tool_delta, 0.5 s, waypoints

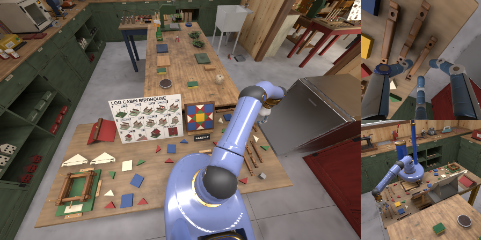R 543 715 507, 0 100 0, 99 0 14, 40, tips 0 -28 146, 24 14 146, -24 14 146. Base. Head -8 55. Camera 768, 0 82 57, 100 0 0

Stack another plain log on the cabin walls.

R498503536500500501501i499500500m500500500 E500500
